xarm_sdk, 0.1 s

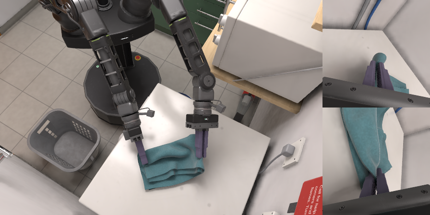R 792 12 876, 84 7 -54, 54 -2 84, 6. L 844 214 957, 83 -25 -49, -5 -92 39, 8. Camera 1028 4 1810, -42 13 -90, 27 96 1
right.set_servo_cartesian([791.7, 12.3, 876.4, 122.6, -3.2, 92.6])
right.set_gripper_position(45)
left.set_servo_cartesian([843.8, 214.1, 957.3, 141.8, -51.0, 28.6])
left.set_gripper_position(61)

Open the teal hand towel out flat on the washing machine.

right.set_servo_cartesian([792.4, 12.1, 874.4, 122.9, -3.2, 92.6])
right.set_gripper_position(31)
left.set_servo_cartesian([842.5, 191.3, 990.9, 133.6, -47.2, 34.8])
left.set_gripper_position(33)
